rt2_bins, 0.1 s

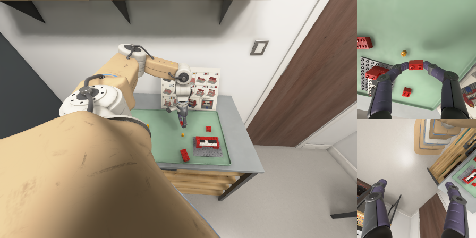R 282 -200 420, 0 0 -100, 0 100 0, 126, tips 0 -74 146, 0 74 147. L 335 466 82, 0 0 -100, 22 98 0, 27, tips 0 21 146, 0 -22 146. Base. Head 58 46. Camera 60 70 615, 37 59 -72, 84 -54 0

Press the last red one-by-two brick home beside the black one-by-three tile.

0 128 128 128 128 128 128 0 128 128 128 128 128 128 137 111 130 129 128 121 230 128 128 128 128 128 128 128 128 128 128 128
